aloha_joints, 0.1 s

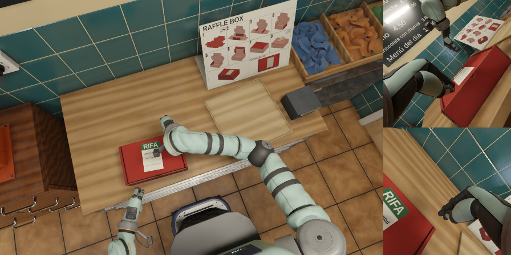R joints 62 15 -46 92 163 117 -159, 523 27 156, 2 1 -100, 100 4 2, 0, tips 11 43 101, 18 37 104, 3 39 104. L joints -16 56 -22 144 163 34 -140, 339 190 113, 55 -26 -79, -71 36 -61, 0, tips 11 -36 104, 16 -41 105, 3 -39 104. Torso joints 311. Base. Camera 251 31 1010, 28 -10 -95, -33 -94 1
[-0.271, 0.973, -0.378, 2.512, 2.846, 0.596, -2.449, 0.00, 0.011, -0.036, 0.104, 0.016, -0.041, 0.105, 0.003, -0.039, 0.104, 1.088, 0.258, -0.805, 1.601, 2.841, 2.048, -2.773, 0.00, 0.011, 0.043, 0.101, 0.018, 0.037, 0.104, 0.003, 0.039, 0.104, 0.311, 0.000, 0.000, 0.000]

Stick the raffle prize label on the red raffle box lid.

[-0.275, 0.971, -0.377, 2.513, 2.841, 0.597, -2.447, 0.00, 0.015, -0.054, 0.096, 0.017, -0.028, 0.099, 0.004, -0.036, 0.102, 1.088, 0.259, -0.805, 1.604, 2.841, 2.051, -2.773, 0.00, 0.018, 0.068, 0.084, 0.015, 0.019, 0.092, 0.004, 0.030, 0.098, 0.311, 0.000, 0.000, 0.000]
